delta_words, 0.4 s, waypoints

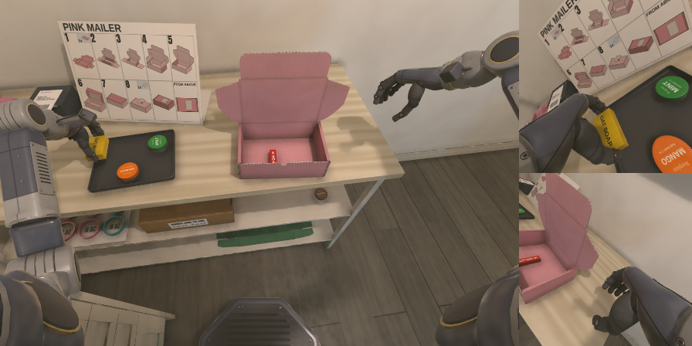R 336 415 492, -21 98 -1, -45 -9 89, 51, tips 15 14 124, 21 80 125, 4 80 125, -13 81 122, -28 83 109. L -473 521 455, 0 100 0, 23 0 -97, 70, tips 16 -3 124, 23 -87 126, 6 -87 125, -10 -43 56, -22 -42 51. Base. Head 0 55. Camera 594, 0 82 57, 100 0 0

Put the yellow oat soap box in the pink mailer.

R right 0 open 1t500500500i499500500m500499500r500500500l499501500 L right 11 up 2 near 1 tipaway 0 close 15t500475499i499513500m500512499r500500500l500500500 B500500500
